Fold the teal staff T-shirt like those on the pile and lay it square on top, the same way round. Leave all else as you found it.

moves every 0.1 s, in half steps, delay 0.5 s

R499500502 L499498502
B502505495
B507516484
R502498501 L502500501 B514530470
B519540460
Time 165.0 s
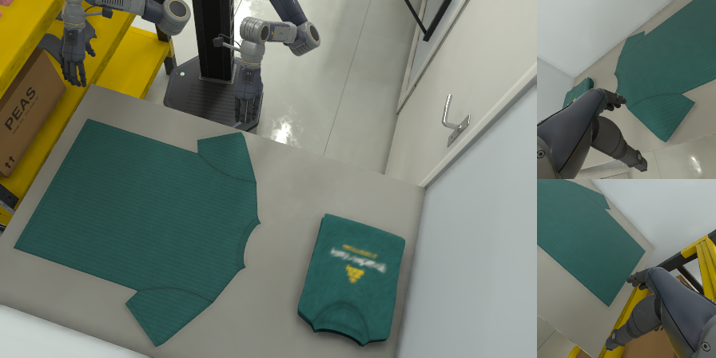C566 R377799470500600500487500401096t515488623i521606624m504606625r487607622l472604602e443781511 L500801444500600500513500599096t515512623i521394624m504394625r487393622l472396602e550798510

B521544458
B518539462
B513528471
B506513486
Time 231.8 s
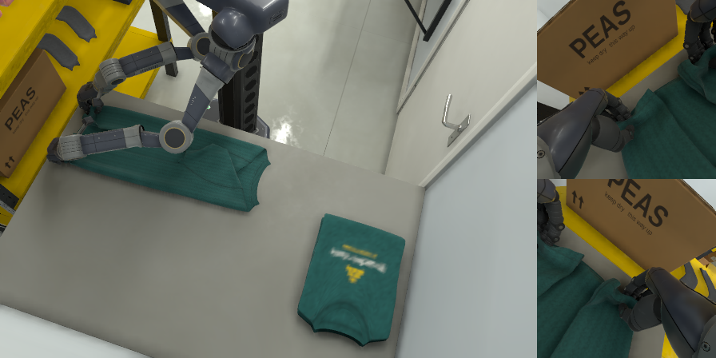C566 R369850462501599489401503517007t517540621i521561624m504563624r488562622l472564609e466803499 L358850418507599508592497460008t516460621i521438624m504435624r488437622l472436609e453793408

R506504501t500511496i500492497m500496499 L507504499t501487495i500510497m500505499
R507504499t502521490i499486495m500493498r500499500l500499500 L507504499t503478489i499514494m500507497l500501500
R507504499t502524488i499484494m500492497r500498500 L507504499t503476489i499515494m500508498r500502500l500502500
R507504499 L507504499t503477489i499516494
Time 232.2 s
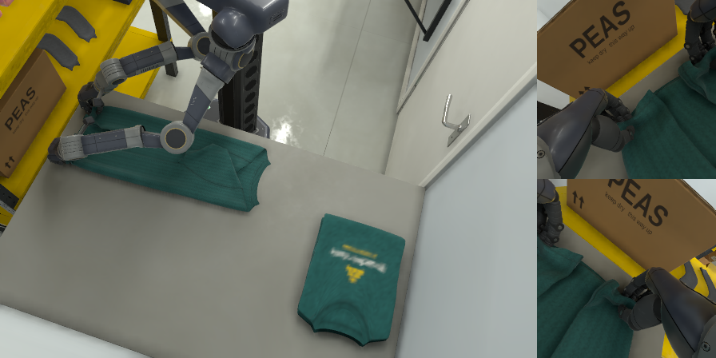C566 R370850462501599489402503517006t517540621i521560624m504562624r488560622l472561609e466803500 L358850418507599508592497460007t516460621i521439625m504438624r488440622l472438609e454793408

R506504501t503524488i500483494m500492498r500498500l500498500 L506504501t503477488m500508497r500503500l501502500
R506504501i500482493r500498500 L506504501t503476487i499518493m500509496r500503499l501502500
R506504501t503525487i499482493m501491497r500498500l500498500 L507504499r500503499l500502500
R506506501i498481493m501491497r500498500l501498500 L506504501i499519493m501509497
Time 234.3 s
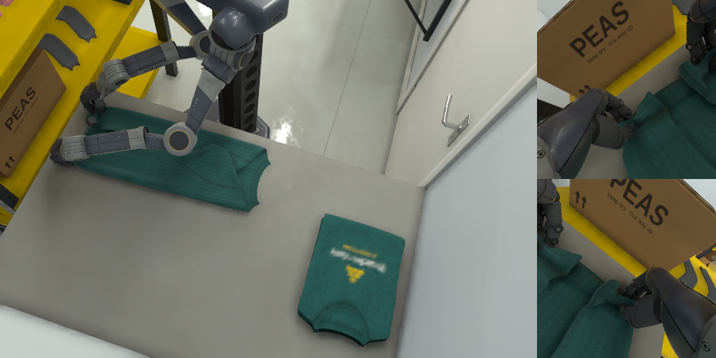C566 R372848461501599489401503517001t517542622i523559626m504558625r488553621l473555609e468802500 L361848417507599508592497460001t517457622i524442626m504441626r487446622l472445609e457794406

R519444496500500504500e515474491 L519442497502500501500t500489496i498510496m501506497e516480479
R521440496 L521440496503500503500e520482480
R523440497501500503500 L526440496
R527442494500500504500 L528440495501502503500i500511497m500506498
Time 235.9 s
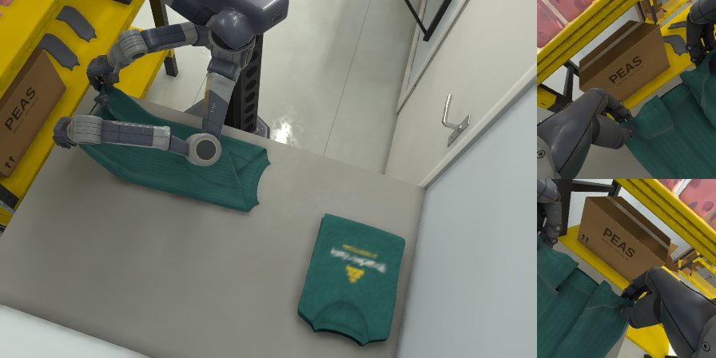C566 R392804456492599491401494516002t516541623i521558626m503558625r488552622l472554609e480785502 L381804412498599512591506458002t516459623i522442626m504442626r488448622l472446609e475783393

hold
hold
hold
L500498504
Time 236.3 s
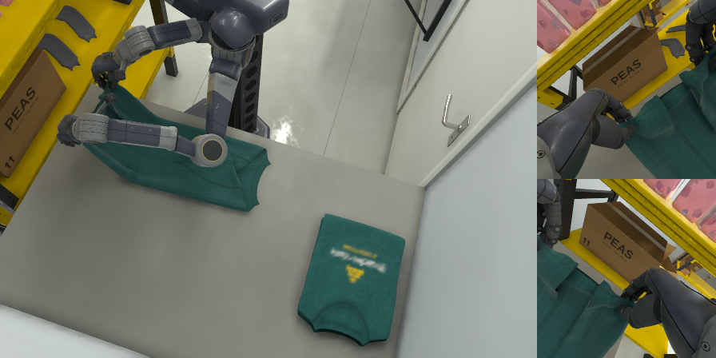C566 R395801455492599490401493516002t516541623i521558626m503558625r488552622l472554609e481784502 L383801411498599512591507458002t516459623i522442626m504442626r488448622l472446609e477782392

hold
L500498504
hold
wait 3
R510490502502498501500e497512501 L508490501501500503500
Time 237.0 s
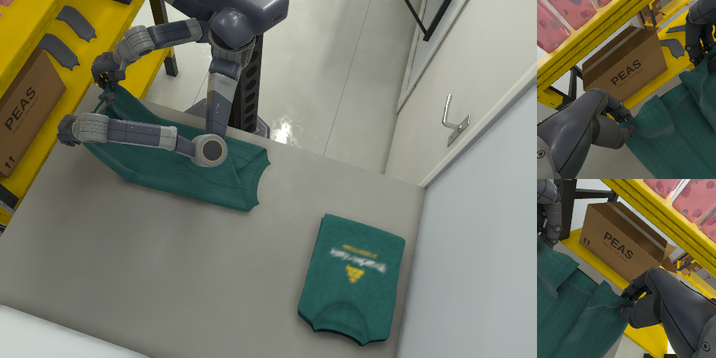C566 R395801455492599490401493516002t516541623i521558626m503558625r488552622l472554609e481784502 L383801411498599512591507458002t516459623i522442626m504442626r488448622l472446609e477782392

R518480499501496503500e491522500 L518480499
R526474496500496504500e488524501 L526474496501500503500
R528470495e489520500 L528468495501500503500
R531468494501496503500e488516497 L531468494501500503500
R528470495500496504500e489514495 L530468496503500503500
R526474496501496503500e496506498 L526472496503500503500
R521478498499498502500 L519478497
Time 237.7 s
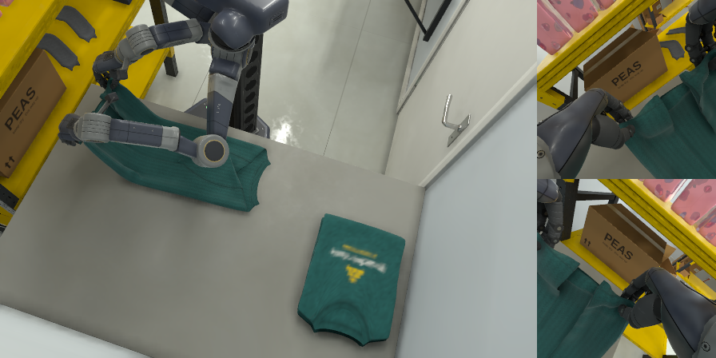C566 R398797454490599491401491513002t516541623i521558626m503558625r488552622l472554609e480788503 L387797410497599513590509458002t516459623i522442626m504442626r488448622l472446609e480782392

R511486500 L511486500
R504496502500498500500
hold
L499500502
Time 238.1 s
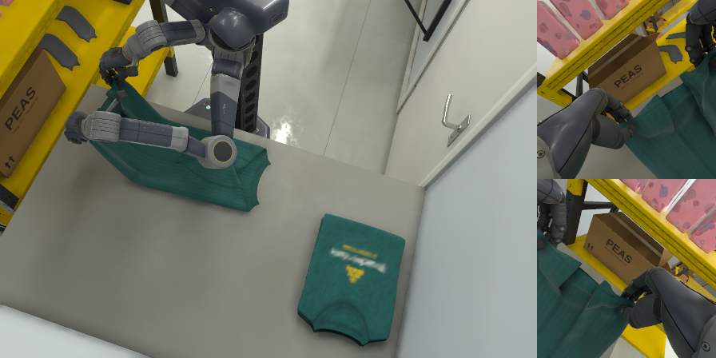C566 R404791453487599491401488511002t516541623i521558626m503558625r488552622l472554609e478791503 L392791409494599515590511459002t516459623i522442626m504442626r488448622l472446609e485781391

hold
hold
hold
hold
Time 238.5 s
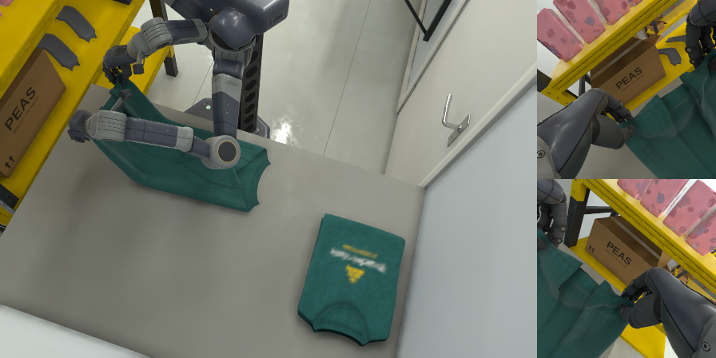C566 R406789452487599491401488510002t516541623i521558626m503558625r488552622l472554609e479790503 L394789408494599515590512459002t516459623i522442626m504442626r488448622l472446609e486781391

B498502500
L501498503499500502500 B494509500
B487520500
B481530500
B475538500
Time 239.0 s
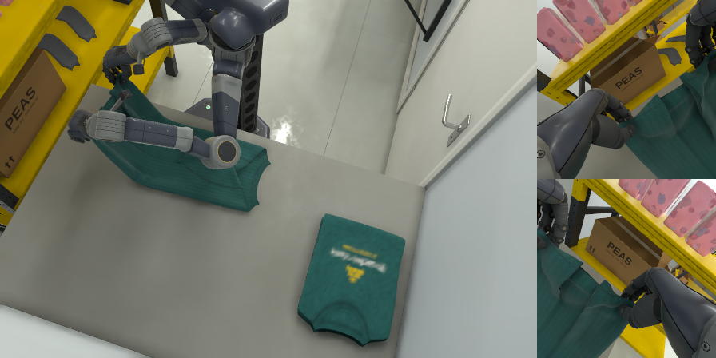C566 R406789452487599491401488510002t516541623i521558626m503558625r488552622l472554609e479790503 L394789408494599515590512459002t516459623i522442626m504442626r488448622l472446609e486781391

B471545500
B467550499
B466552499
B465552500
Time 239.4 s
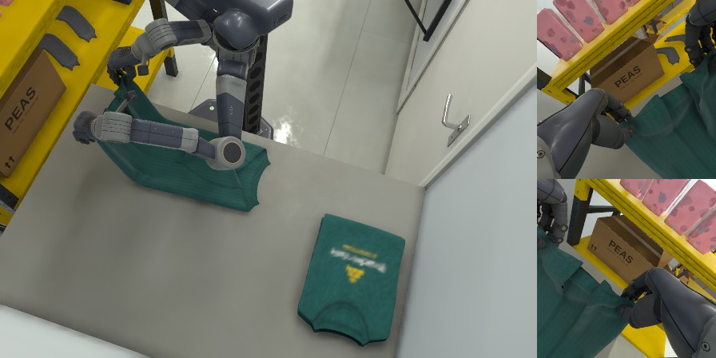C566 R414789450487599491401488510002t516541623i521558626m503558625r488552622l472554609e488790501 L402789406494599514590512458002t516459623i522442626m504442626r488448622l472446609e495781388

B466552500
B468549499
B472543499
B476536500
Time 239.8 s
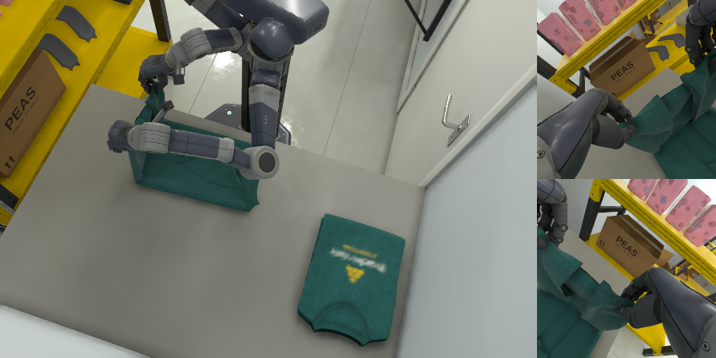C566 R440789443487599491401488510002t516541623i521558626m503558625r488552622l472554609e512790494 L428789399493599514590512458002t516459623i522442626m504442626r488448622l472446609e520781382

B481528500
B488519500
B495508500
hold
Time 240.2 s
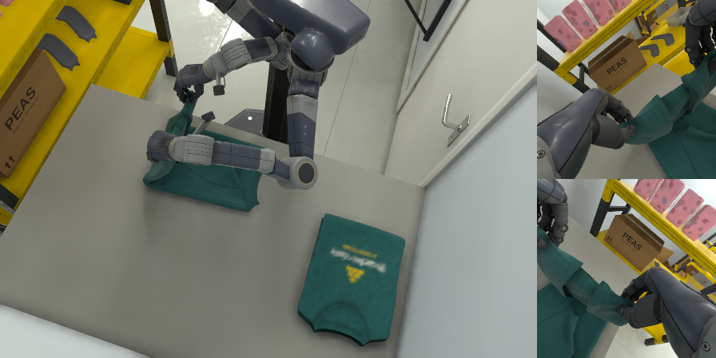C566 R465789437487599491401487510002t516541623i521558626m503558625r488552622l472554609e537790488 L453789393493599515590513458002t516459623i522442626m504442626r488448622l472446609e544781375

L494500504
hold
hold
hold
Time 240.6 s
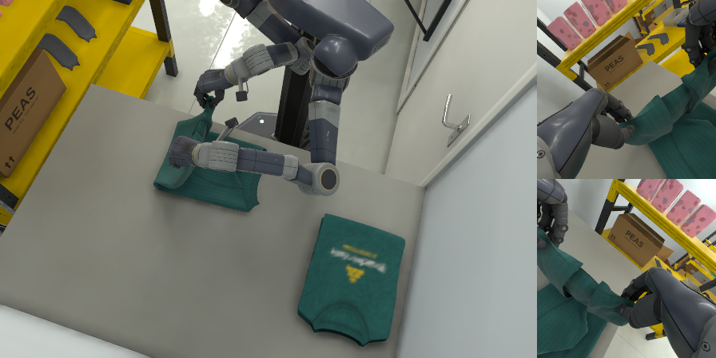C566 R475789434486599491401487510002t516541623i521558626m503558625r488552622l472554609e547790485 L463789390493599515590513458002t516459623i522442626m504442626r488448622l472446609e554781373

hold
hold
hold
hold
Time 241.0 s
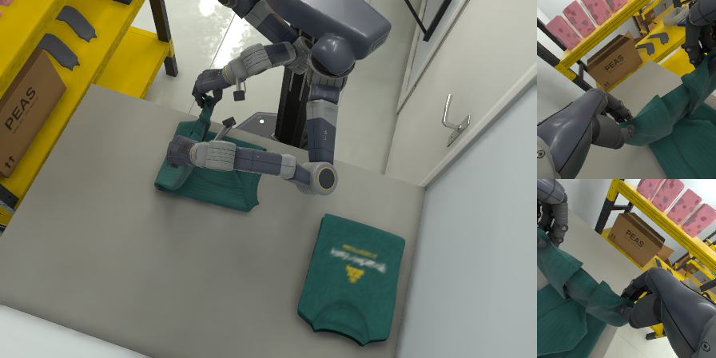C566 R474789435487599491401488510002t516541623i521558626m503558625r488552622l472554609e547790485 L462789391493599514590512458002t516459623i522442626m504442626r488448622l472446609e554781373

hold
hold
hold
L501498503
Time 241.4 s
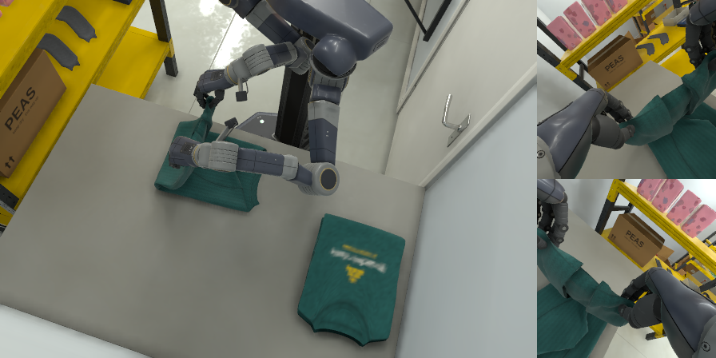C566 R474789434487599491401488510002t516541623i521558626m503558625r488552622l472554609e547790485 L462789390493599515590512458002t516459623i522442626m504442626r488448622l472446609e554781373

hold
R498498504 L498498504 B499501500
R494498504 L493498506 B498502500
R490498507 L490498507 B497504500
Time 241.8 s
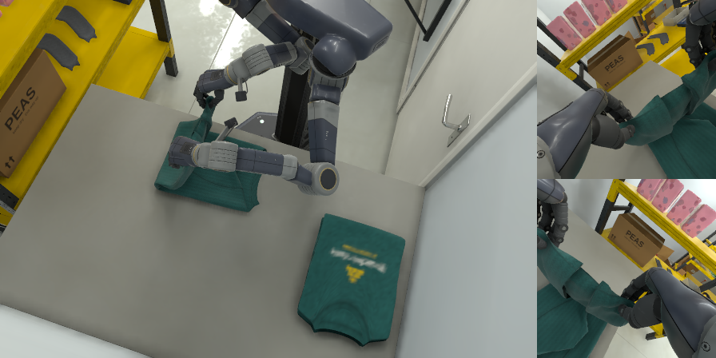C566 R475789434487599491401488510002t516541623i521558626m503558625r488552622l472554609e547790485 L463789390493599515590512458002t516459623i522442626m504442626r488448622l472446609e554781373

R486500507 L486498507 B496507500
R482500507 L482500507 B495509500
R479498508 L480500506 B494510500
R476498509 L474498508 B493510500
R473500512 L471498511 B492511500
R470500513 L470498513 B492512500
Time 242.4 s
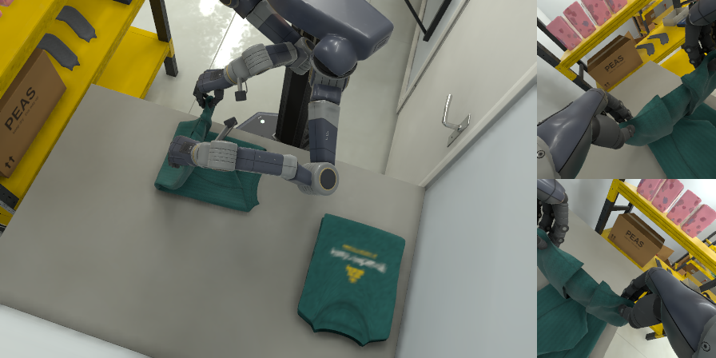C566 R474789435487599491401488510002t516541623i521558626m503558625r488552622l472554609e549790484 L462789391493599515590512458002t516459623i522442626m504442626r488448622l472446609e554781372

R471498511 L471498511 B492513500
R472498509 L472498509 B492513500
R472500509 L472498509 B492512500
R471500511e493492486 L474498510 B492512500
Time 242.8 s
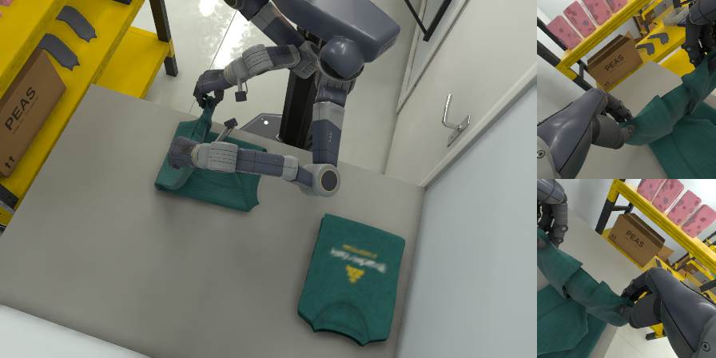C566 R474789434487599491401488510002t516541623i521558626m503558625r488552622l472554609e552790480 L462789390493599515590512458002t516459623i522442626m504442626r488448622l472446609e555779371

R475498511 L475498511 B493511500
R481498509 L480498511 B494509500
R482500507 L482500507 B495507500
R483500508 L484500506 B496506500
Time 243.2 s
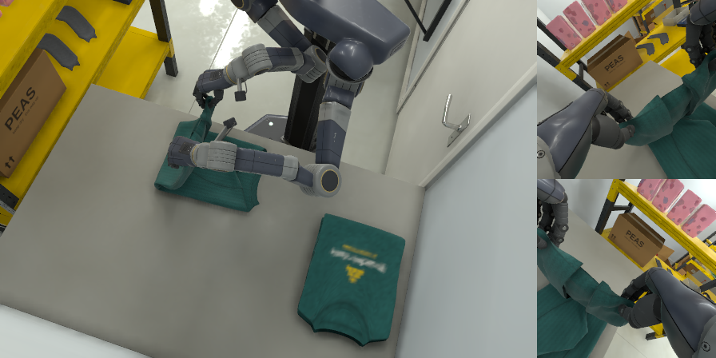C566 R474789434487599491401488510002t516541623i521558626m503558625r488552622l472554609e556790475 L462789390493599515590512458002t516459623i522442626m504442626r488448622l472446609e555778370

R490498507 L490498507 B497505500
R496498505
hold
L498498504
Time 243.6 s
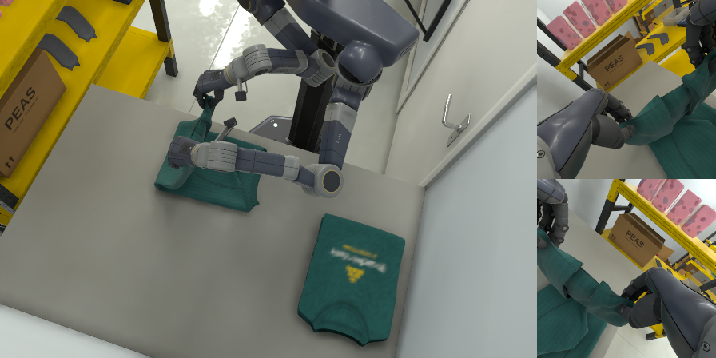C566 R474789434487599491401488510002t516541623i521558626m503558625r488552622l472554609e560788471 L462789390493599515590512458002t516459623i522442626m504442626r488448622l472446609e556777370

hold
hold
hold
hold
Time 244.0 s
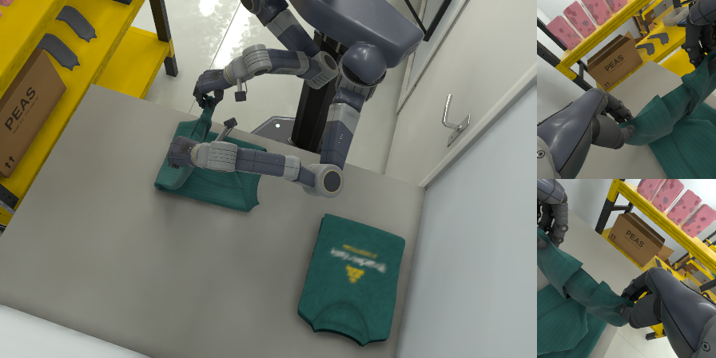C566 R474789434487599491401488510002t516541623i521558626m503558625r488552622l472554609e561788470 L462789390493599515590512458002t516459623i522442626m504442626r488448622l472446609e557777370

hold
hold
hold
R513508501499500502500 L513506499501500503500
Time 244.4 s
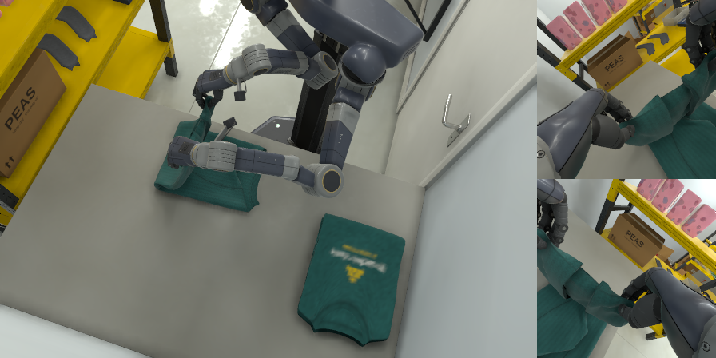C566 R474789434487599491401488510002t516541623i521558626m503558625r488552622l472554609e561788470 L462789390493599514590512458002t516459623i522442626m504442626r488448622l472446609e556776370

R528516497500500504500 L528516497
R537522495500500504500 L538522493502500505500
R541526492500500504500e498542534 L543526493502500505500
R543532491499500506500e487554538 L543532491502500505500
R545538492501500507500 L543538491502500505500
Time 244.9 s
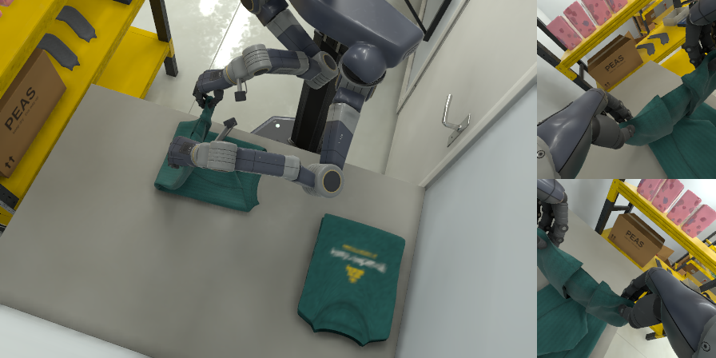C566 R475790434486599491401487510002t516541623i521558626m503558625r488552622l472554609e561789471 L463790390493599515590513458002t516459623i522442626m504442626r488448622l472446609e558778370

R545542492501500507500e489544543 L546542490504500506500
R545546492501500507500e476550540 L548546491504500506500
R545552492501500507500e473548541 L545550492504500506500
R543558493501500507500t501514495i500489496e470544539 L543556493503500508500
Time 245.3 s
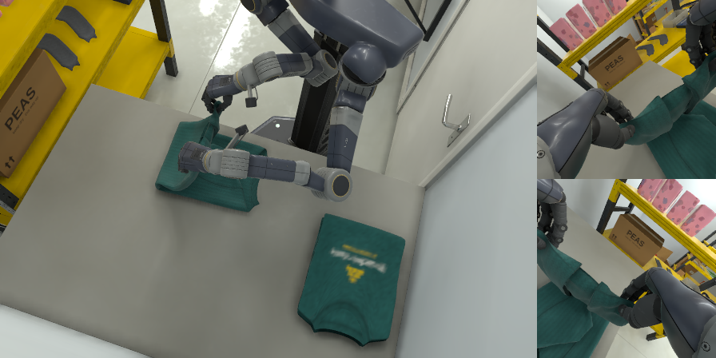C566 R484796432482598491402483510002t516541623i521558626m503558625r488552622l472554609e561799480 L472796388488598516589517459002t516459623i522442626m504442626r488448622l472446609e568786370

R541560492501500507500e459546532 L541560492503500508500
R538562493501500507500t502518493i499487495m501493497e453544527 L538564493504500506500
R534562493501502507500t502521491i499485494m501492497r500499500e457536523 L534564493504500506500
R529562493499500506500t503524489i499483493m501491496e461528518 L529562493504498506500
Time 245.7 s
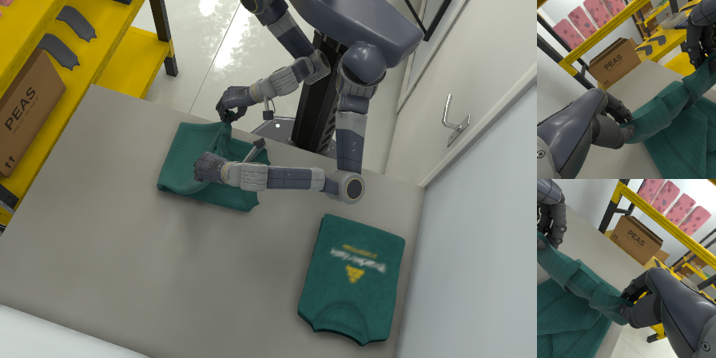C566 R492805430476597492403477510002t516541623i521558626m503558625r488552622l472554609e557810490 L481805386484597519589522459002t516459623i522442626m504442626r488448622l472446609e579797375

R524560495499500506500t502522489e467522516 L525560494502498505500
R521556496501500507500t502524489l500499500e469518510 L522556495502500505500
R517552497502500505500t502522489e475514506 L517552497502500505500
R512548497500500504500t501515494i498487495m500493497e478512505 L514548498502500505500
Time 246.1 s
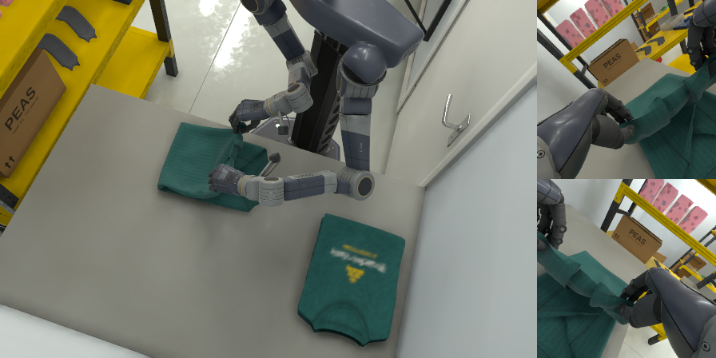C566 R501819428470595493405471510002t516542623i521558626m504558626r488552622l472554609e547819497 L489819384478595521587529460002t516459623i522442626m504442626r488448622l472446609e589809384

R509542500500500504500t500512495i498489496e479510504 L510542498502500505500
R506534501e485508504 L506532501
R504518502 L503518503
R501504503500500500500r500499500
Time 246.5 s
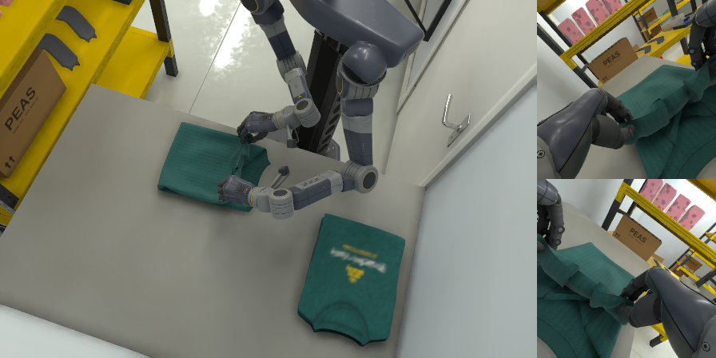C566 R506833426464593494407465510001t517542623i522559626m504559626r487552622l472553609e540824499 L495833382473593524586535462002t516459623i522442626m504442626r488448622l472446609e593816393

hold
hold
hold
hold
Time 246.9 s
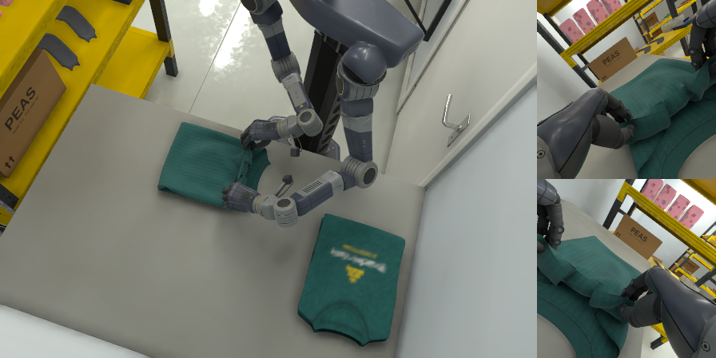C566 R508841425462592494408463510002t516542623i521559626m504558626r487552622l472553609e537825500 L496840381470592525585537462002t516459623i522442626m504442626r488448622l472446609e594819397

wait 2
R503504503 L504504502
R505506504 L505506502
R505508504 L507508503
R504508506m501494497 L507508503
R502504505499500497500t500502499i500497498m500502499r499508501l498508502 L505504504498500499500t500498499i499502498m500498499r499493501l499493502
R499500502498500495500t499483502i500513500m500513500r499521501l498517502 L500498504497500497500t499517502i499486500m500484500r499482501l499481502
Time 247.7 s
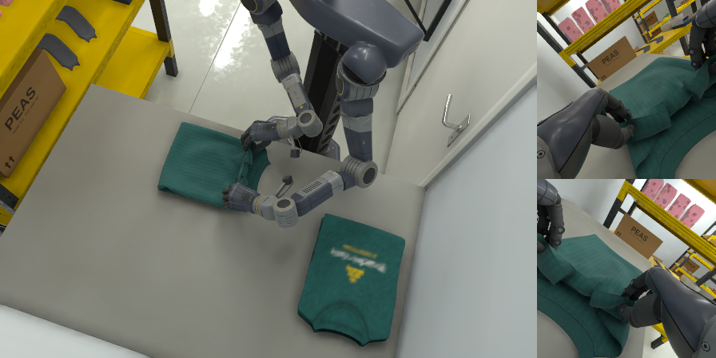C566 R508841425462592494408463510002t516542623i521559626m504558626r487551622l472553609e537825500 L496841381471592525585537462002t516459623i522442626m504442626r488448622l472446609e594819398

R497498501500500491500t499470502i500522500m500519500r500532500l499527501 L498496504497500492500t499530502i499481500m500478500r500471500l500471500
R497496503500502489500t499470501i500522500m500521500r501523499 L497496503495500491500t499530501i500476500r501479499l501477499
R498496504500502489500t500482499i500514499m500514499l501512499 L498496504493498490500t499518499m500488499l502487498
R498496504499502488500t500493499r501504499l502508498 L498494504493498490500t500507499r500494499l501494499
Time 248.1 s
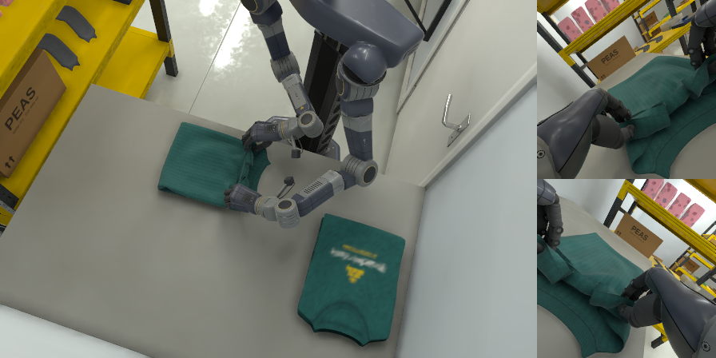C566 R509842426462592494408463510002t516541623i521559626m504558626r487552622l472553609e537825501 L498843381471592524585537462002t516459623i522442626m504442626r488448622l472446609e595819399

R498494504499502488500 L499494502494500489500e501484478
R499496502499500487500m500501500 L498496504492500488500
R497496501499500487500 L498496505492498488500
R497496503499502487500 L496496505494498489500r500499500
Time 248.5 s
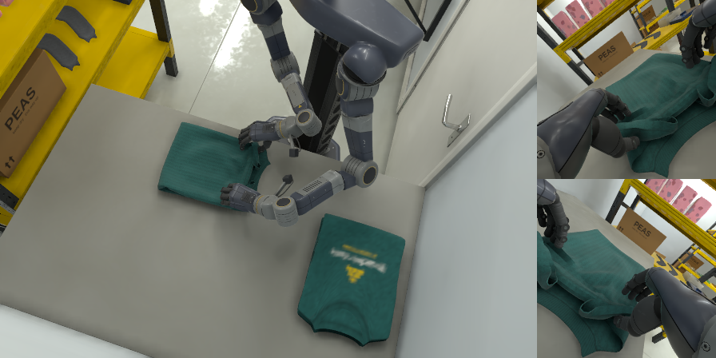C566 R508842426469595494405469511052t515513625i521581626m504580626r487582622l471580611e537825500 L497842382476595522587531461052t515487625i521420626m504421626r487420622l472417610e594818397

R498496504498502486500 L498494504494500489500
R498496504499502487500 L498494504492500488500
R497496503499502487500 L498496504492500488500
R497496503499502487500 L498496504494498489500
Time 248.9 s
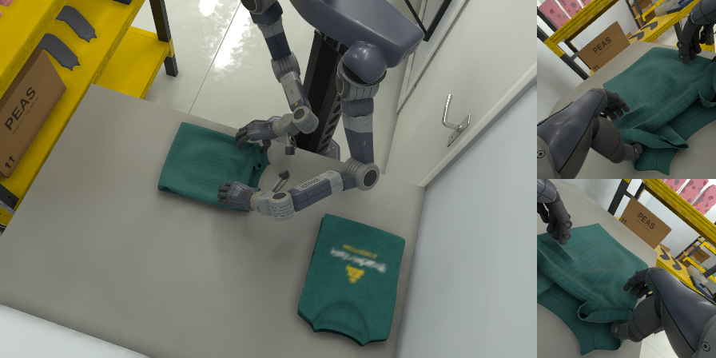C566 R508842426479598494403480511060t515509624i521584625m504584625r488585622l472587609e538825499 L497842382485598516590520461061t515491624i521415625m504416625r487416622l472413609e594815393

R497498501499500488500 L498496504495498491500
R499498502500500491500 L498496504495500491500
R498498504500500491500 L498498504495500491500
R498496504499502493500 L498498504496500494500
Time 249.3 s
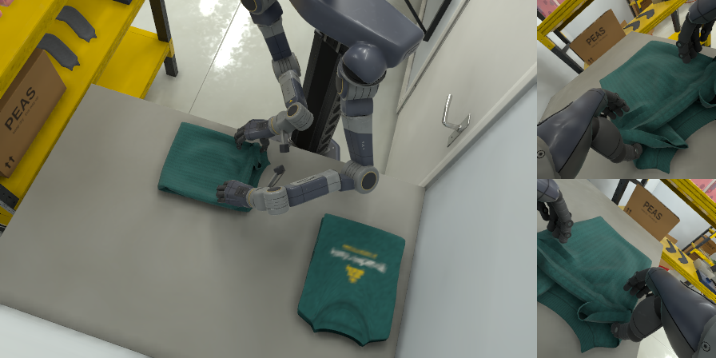C566 R508841426489599493401490513060t515509624i521584625m504584625r488585622l472587609e538824498 L497841382494599511591510460061t515491624i521415625m504416625r487415622l472413609e592812389

hold
hold
hold
R501502503499500493500t500498500i500502500m500502500r500502500l500502500 L502500501499500493500t500501500i500498500m500497500r500498500l500499500
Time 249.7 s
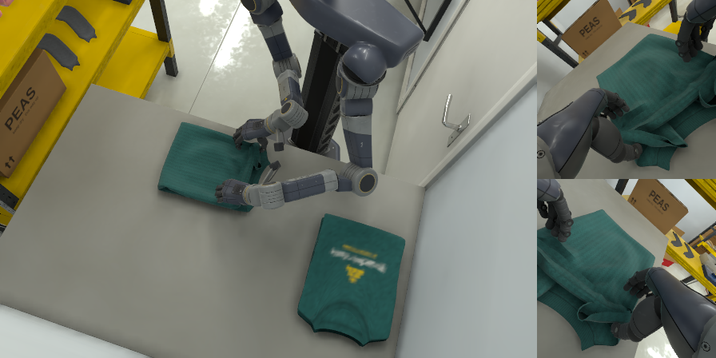C566 R508841426497600493401498514060t515509624i521584625m504584625r488585622l472587609e539824497 L497841382501600507592502461061t515491624i521415625m504416625r487415622l472413609e590810386

R500502504495502487500 L502502501496500485500
R498502505493504482500 L495504502495502482500i500499500
R498504505494504480500 L490504502494502480500
R498504504493504482500 L489502504494502480500
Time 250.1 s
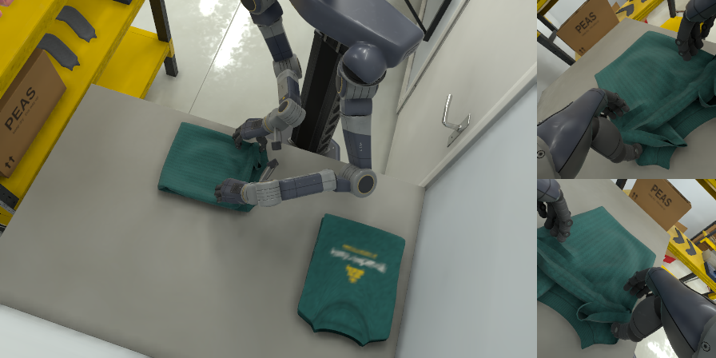C566 R508840426499600493401500514060t515509624i521584625m504584625r488585622l472587609e539823497 L497840382502600507592500461061t515491624i521415625m504416625r487415622l472413609e590810385

R500502504494502484500 L492502503496500485500
R508500501 L502500501497500492500
R516502498 L513500499
R521502496500500500500 L519500496500500500500e516498498
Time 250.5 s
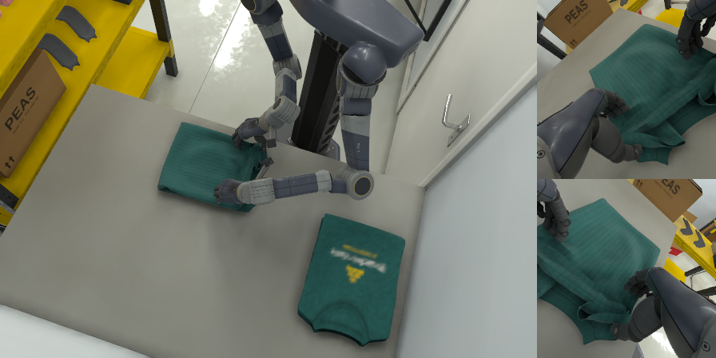C566 R508841426513598488403515517064t515507624i521586625m504586625r488587622l472589609e539824497 L496842381518598503590485460064t515492624i521414625m504413625r487413622l472412609e584805381

R521500496 L522500495
R525500494 L525500494
R527502494 L527502494
R529502493 L529502493
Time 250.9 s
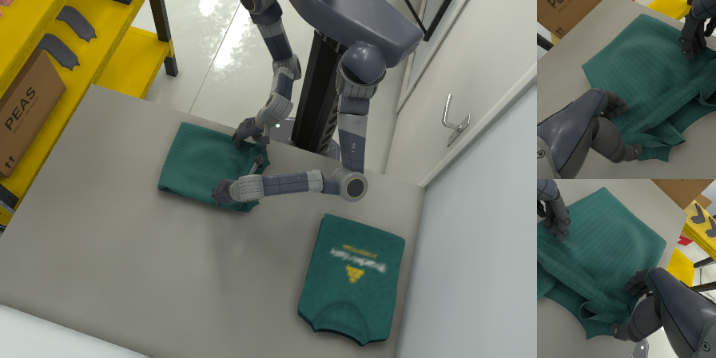C566 R511842426518597486404520517064t515507624i521586625m504586625r488587622l472589609e539823497 L498842381523597501589479460064t515492624i521414625m504413625r487413622l472412609e582803379

R532500492 L531500494m501501500
R534502493e519488496 L534500493
R534502493 L534502493
R535502491 L535502491
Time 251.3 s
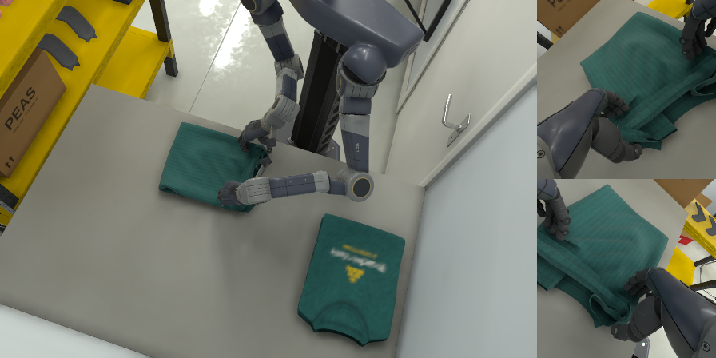C566 R515842424518597486404521517064t515507624i521586625m504586625r488587622l472589609e541823497 L502842379523597501590480460064t515492624i521414625m504413625r487413622l472412609e586803379

R535502491 L536502492
R536504492 L536504494
R536504492 L534504493
R535502491 L535500491
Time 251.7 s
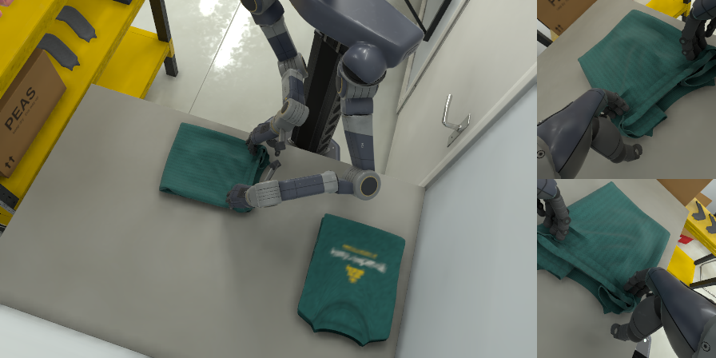C566 R523843422518597486404521517064t515507624i521586625m504586625r488587622l472589609e544821496 L510843377523597501590480460064t515492624i521414625m504414625r487413622l472412609e592805382

R535498491 L535498491e528496506
R531494494 L532494492
R524488495 L525488494
R516482498 L517482497
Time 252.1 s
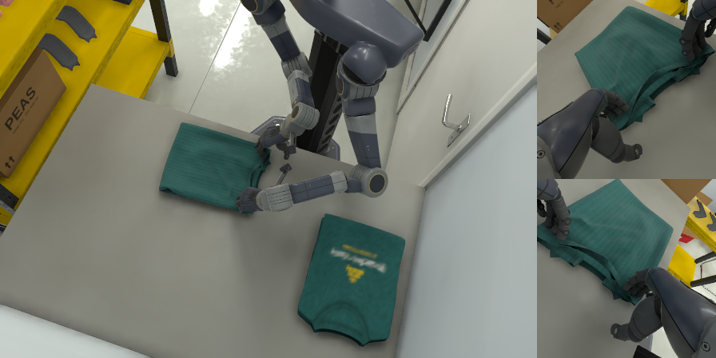C566 R531844420518597486404520517064t515507624i521586625m504586625r488587622l472589609e547819495 L517844375523597501590480460064t515492624i521414625m504414625r487413622l472412609e598807385

R509480500 L510478498
R506476501 L506476501
R504474500 L504474502
R502474501 L504472502
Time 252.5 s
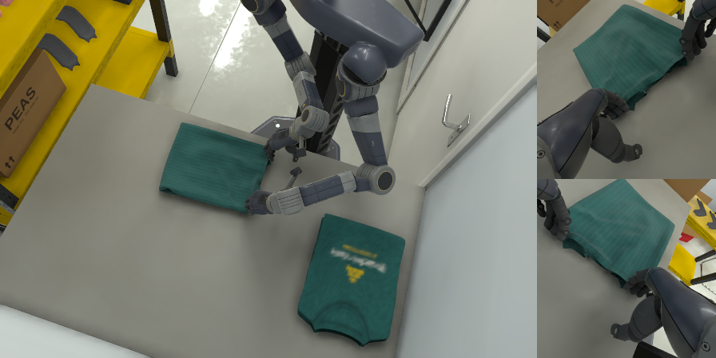C566 R538842418518597486404520517064t515507624i521586625m504586625r488587622l472589609e550816493 L525842373523597501590480460064t515492624i521414625m504414625r487413622l472412609e603806386

R501476503 L502474501
R501484503 L501486503
hold
hold
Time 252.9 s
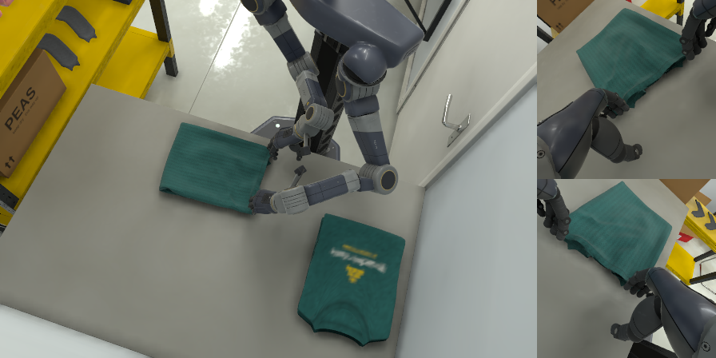C566 R539837417518597486404521517064t515507624i521586625m504586625r488587622l472589609e552814491 L526837372523597501589480460064t515492624i521414625m504414625r487413622l472412609e604804385

L499498502
R498498504t500506500i500495500m500496500r500496500l500498500 L497496503t500494500i500504500m500504500r500504500l500503500
R483492508t500507500i500494500m500495500r500495500l500491500 L483490508i500505500m500505500r500505500l500504500
R467484516498500499500i500494500m500495500r500495500l500497500 L468482514497498501500t500494500i500505500m500505500r500505500l500504500
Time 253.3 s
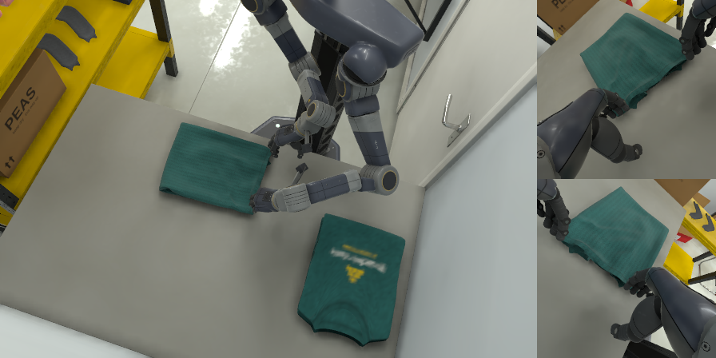C566 R539834417518597486404521517064t515507624i521586625m504586625r488587622l472589609e553813490 L526835372523597501589480460064t515492624i521414625m504414625r487413622l472412609e604803384

R454478519t500505500i500495500m500495500r500495500l500497499 L455476517496496500500t500496500i500505500m500505500r500505500l500504500
R447476520497500501500t500502500i500498500m500499500r500496500l500498500e493506501 L448476518t500499500i500501500m499500500r500504500l500504500
R440478522t501513499i499493500m500497500l500497500e492506503 L442478522497496501500t500491500i500505500m500502500r500503500
R435482524497498501500t500503500i500498500m500499500e483510503 L437482524497496503500t500499500i500502500m500502500
R429488527t501511498i500493499m500495499e477516503 L431486526497496503500t500493500i500505500m500503500
